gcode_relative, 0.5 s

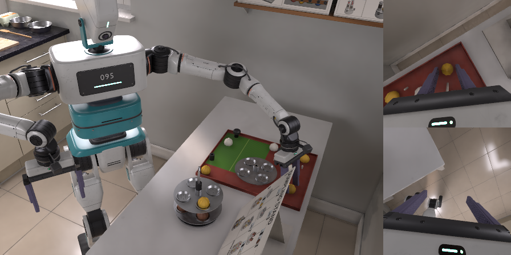R 409 -251 938, 0 0 -100, 1 -100 0, 128. L 576 564 814, 23 6 -97, 26 -97 0, 54. Base. Camera 1292 -236 1758, -74 37 -56, 44 90 2

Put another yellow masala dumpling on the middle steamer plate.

T2 G91 G1 X0.1 Y-0.2 Z-7.4 A0.0 B0.0 C0.0 S50.0
